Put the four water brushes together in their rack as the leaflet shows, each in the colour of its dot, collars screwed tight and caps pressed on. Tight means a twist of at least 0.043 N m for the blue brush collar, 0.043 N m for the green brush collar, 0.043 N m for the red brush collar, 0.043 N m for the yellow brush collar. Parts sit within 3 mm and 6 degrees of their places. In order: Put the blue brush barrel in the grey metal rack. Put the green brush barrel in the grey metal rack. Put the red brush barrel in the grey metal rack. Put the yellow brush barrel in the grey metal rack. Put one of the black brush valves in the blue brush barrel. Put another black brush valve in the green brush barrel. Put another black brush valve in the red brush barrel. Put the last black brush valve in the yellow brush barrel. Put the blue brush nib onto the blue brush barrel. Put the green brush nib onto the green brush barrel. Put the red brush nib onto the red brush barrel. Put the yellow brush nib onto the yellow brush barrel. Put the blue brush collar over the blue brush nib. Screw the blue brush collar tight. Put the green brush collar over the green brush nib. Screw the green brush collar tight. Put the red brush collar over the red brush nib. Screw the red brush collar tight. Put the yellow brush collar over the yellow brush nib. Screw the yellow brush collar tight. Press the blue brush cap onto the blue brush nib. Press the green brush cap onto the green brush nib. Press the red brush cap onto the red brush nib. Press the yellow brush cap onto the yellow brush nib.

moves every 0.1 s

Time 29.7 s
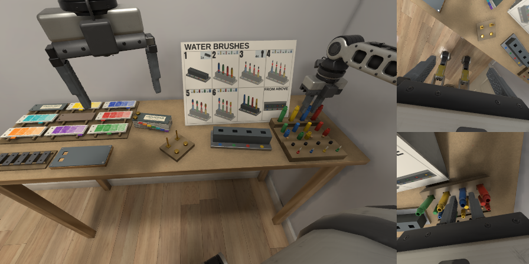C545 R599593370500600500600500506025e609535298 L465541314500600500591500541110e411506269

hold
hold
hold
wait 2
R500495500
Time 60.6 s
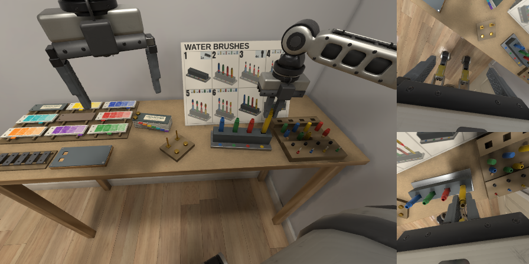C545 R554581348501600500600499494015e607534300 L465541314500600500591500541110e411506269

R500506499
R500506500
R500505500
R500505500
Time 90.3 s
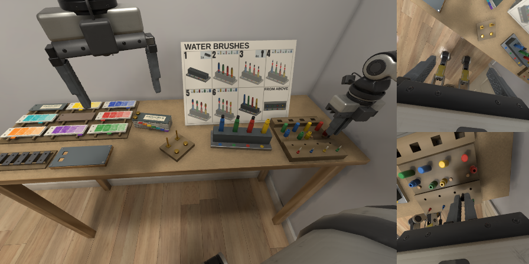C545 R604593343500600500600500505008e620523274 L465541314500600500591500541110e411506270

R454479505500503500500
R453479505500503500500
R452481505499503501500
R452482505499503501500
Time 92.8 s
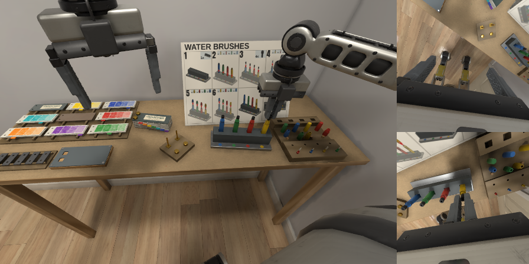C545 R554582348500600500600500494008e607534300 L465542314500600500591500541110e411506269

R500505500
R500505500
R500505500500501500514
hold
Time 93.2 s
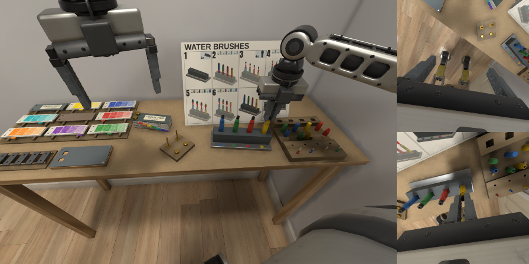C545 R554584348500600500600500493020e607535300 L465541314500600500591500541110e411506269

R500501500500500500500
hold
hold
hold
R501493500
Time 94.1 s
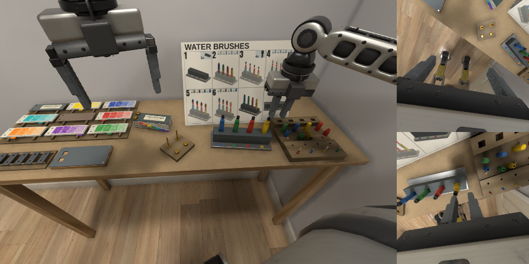C545 R560579346500600500600500496022e611532295 L465542313500600500591500541110e411506269

R542514481500496500500
R544524480500496500500
R543527481500496500500
R540528482500496500500e510488468
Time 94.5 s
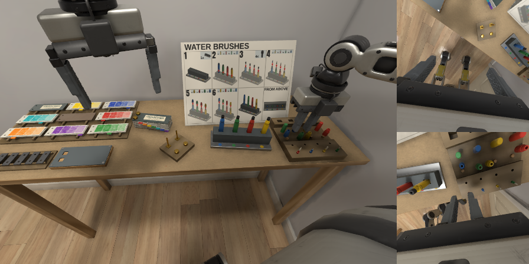C545 R578587338500600500600500502022e619525278 L465541314500600500591500541110e411506270

R535526484500497500500e507489473
R526519489500498500500e504492482
R517511493500498500500
R507504497
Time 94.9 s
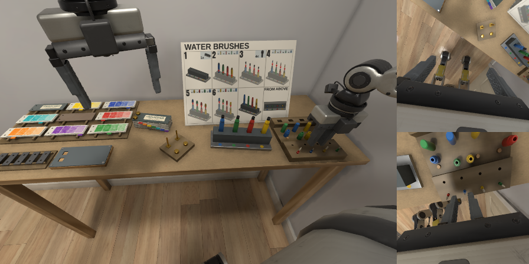C545 R590596332500600500600500506022e621521270 L465541314500600500591500541110e411506270

hold
R500500500
hold
R500501500
R500505500
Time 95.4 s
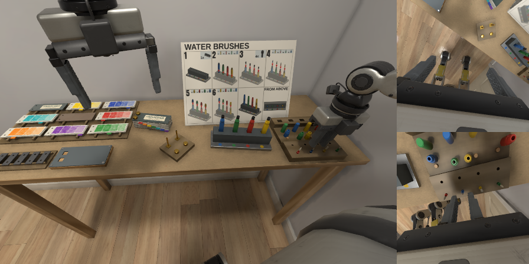C545 R590596332500600500600500506022e621521270 L465541314500600500591500541110e411506269

R500511500
R500516500
R500519500
R500516500
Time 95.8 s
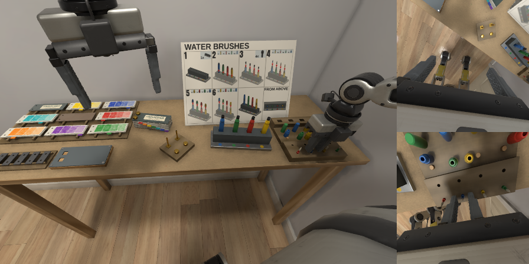C545 R590603332500600500600500506022e620522271 L465541314500600500591500541110e411506269

R500510500
R500504500
R500501500
hold
R500500500500500500478
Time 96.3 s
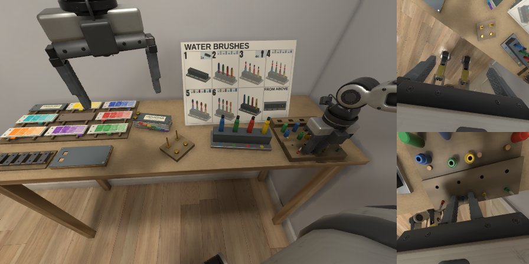C545 R590605332500600500600500506022e620522272 L465541314500600500591500541110e411506270

hold
hold
hold
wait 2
R500494500
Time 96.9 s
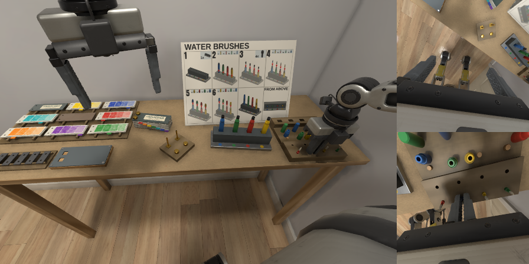C545 R590605332500600500600500506006e620522272 L465541314500600500591500541110e411506269

R499488500
R493481502500501500500
R484476504
R471473508499502500500
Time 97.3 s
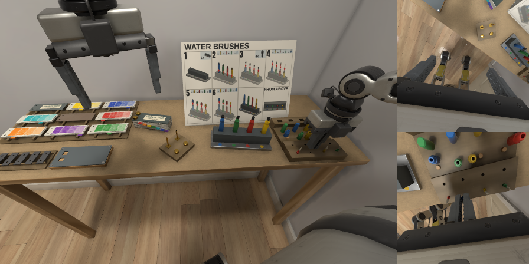C545 R587598333500600501600500505006e620522272 L465541314500600500591500541110e411506270

R460472510499502500500
R453474512500503500500
R451477513
R450479514500502500500
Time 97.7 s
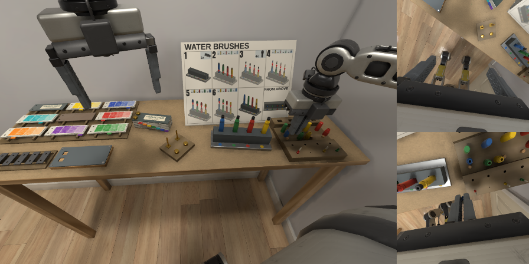C545 R568586338500600500600500502006e617528284 L465541314500600500591500541110e411506270

R449481514500503500500
R448483513500503500500
R447484513500503500500e467512543
R447486514
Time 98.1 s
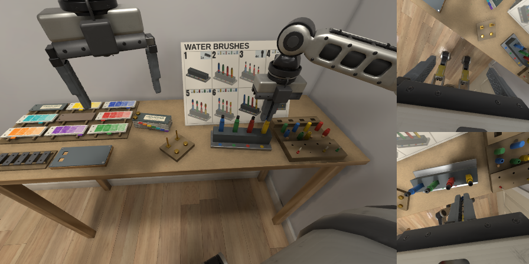C545 R546579343500600500600500498006e604535303 L465541314500600500591500541110e411506269

R447488514500502501500
R449492513500503501500
R453495512
R465500509501501500500
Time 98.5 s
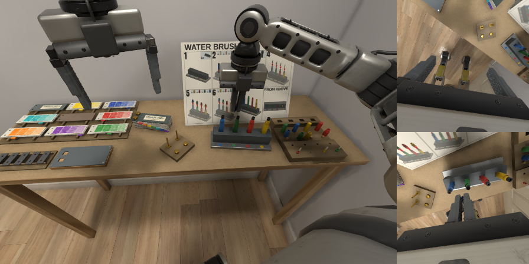C545 R524575349500600500600500494006e586538318 L465542314500600500591500541110e411506269

R479503506
R491503503
hold
hold
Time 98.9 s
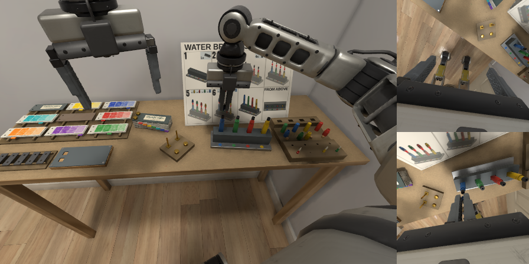C545 R518576351500600500600500494006e581539321 L465542314500600500591500541110e411506270

hold
R500501500
R500503500
R500505500
R500506500
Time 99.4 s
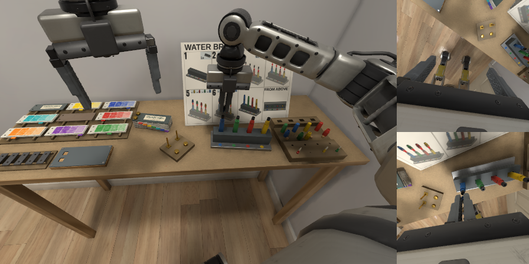C545 R518577351500600500600500494006e582539320 L465542314500600500591500541110e411506270

R500506500
R500506500
R500506500
R500506500
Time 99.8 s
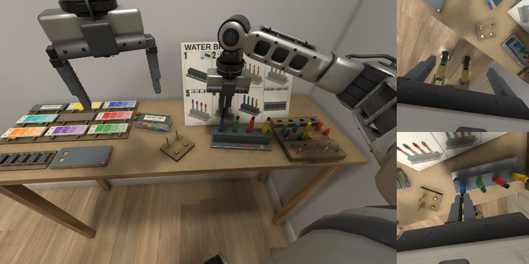C545 R518580351500600500600500494006e582540320 L465542314500600500591500541110e411506270

R500506500
R500505500
R500505500
hold
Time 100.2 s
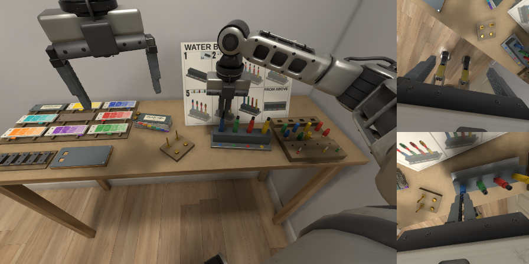C545 R518582351500600500600500494006e582541320 L465542314500600500591500541110e411506270

hold
hold
R500501500
R500501500500501500516
hold
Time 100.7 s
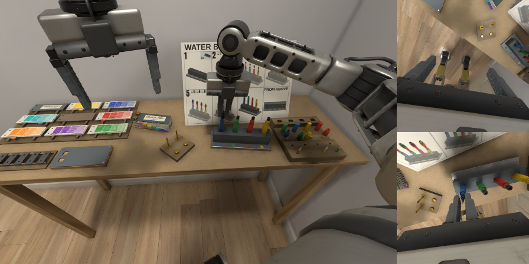C545 R518582351500600500600500493022e582541320 L465542314500600500591500541110e411506270

hold
hold
R500497500
R500492500
R500485500
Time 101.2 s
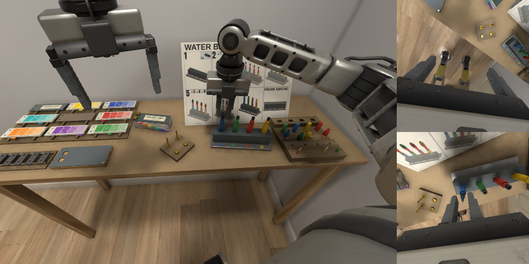C545 R518581351500600500600500493022e582541320 L465542314500600500591500541110e411506269

R500480500
R505477499e501489501
R514477497500499500500e511484496
R527483495500498500500e522484489
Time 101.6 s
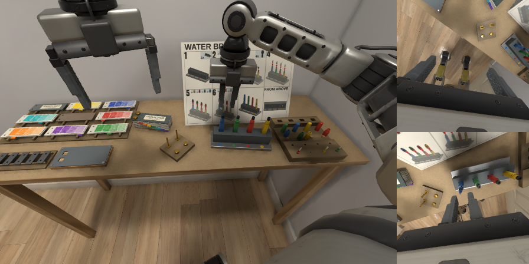C545 R521571350500600501600500494022e584536320 L465541314500600500591500541110e411506269

R541493493e535488479
R550503491499498500500e541495471
R552509490499498500500
R552512490500498500500
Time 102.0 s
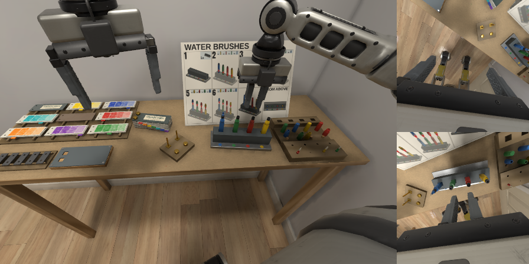C545 R541571347500600500600500496022e600533308 L465542314500600500591500541110e411506269

R551514491500498500500
R551516491500498500500
R551517491500498499500
R550517490500498499500
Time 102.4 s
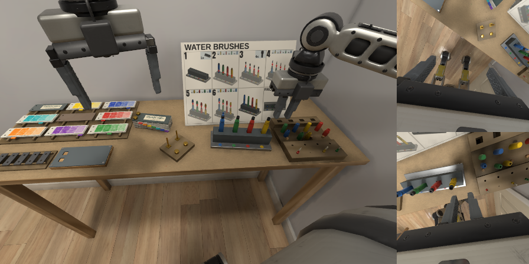C545 R563578343500600500600500500022e613530291 L465542314500600500591500541110e411506269

R550518491500498500500
R550519491499498500500
R550519491
R550519491500498500500
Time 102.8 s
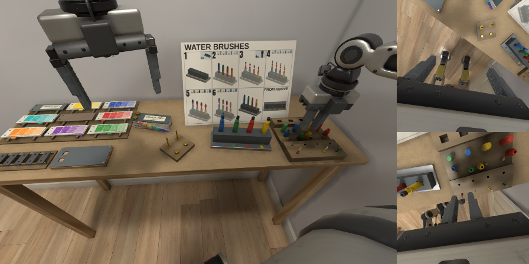C545 R584586339500600500600500502022e619525276 L465542314500600500591500541110e411506270

R550519491
R548518491500498499500e504494479
R545517492500498499500e503497483
R537513494
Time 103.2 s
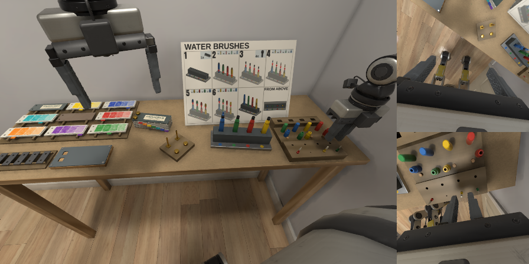C545 R605594335500600500600500505022e621522267 L465541314500600500591500541110e411506269

R526508495
R514504497500499500500
hold
R501500500
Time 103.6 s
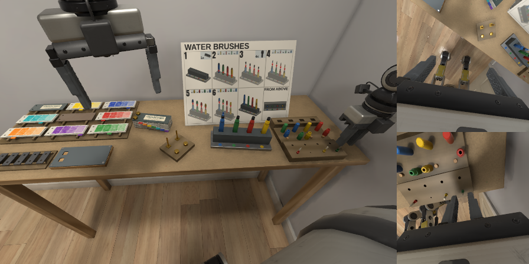C545 R612596333500600500600500507022e622521265 L465542314500600500591500541110e411506269

hold
hold
R500505500
R500511500
R500517500
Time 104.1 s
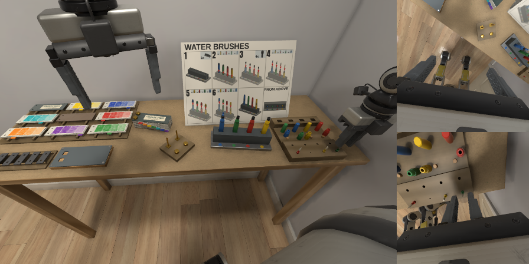C545 R612598334500600500600500507022e622521265 L465542314500600500591500541110e411506270

R500519500
R500515500
R500510500
hold
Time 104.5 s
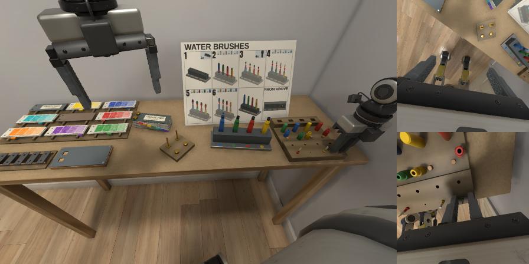C545 R612605333500600500600500507022e621522267 L465542314500600500591500541110e411506269

hold
hold
R499500500500500500478
hold
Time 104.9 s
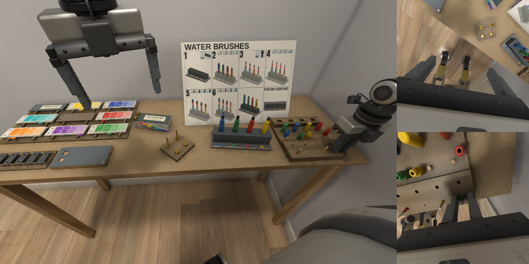C545 R612605333500600500600500506007e621522268 L465542314500600500591500541110e411506269

R500500500
hold
hold
hold
R500495500
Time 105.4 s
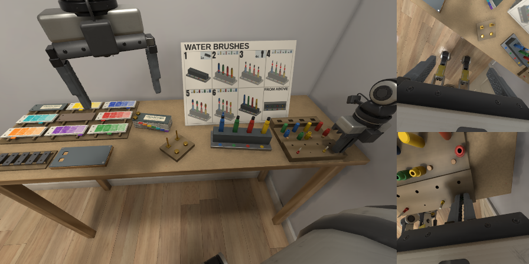C545 R612605333500600500600500507006e621522268 L465542314500600500591500541110e411506269

R499488500
R495480501500501500500
R488475502
R475472505500502500500
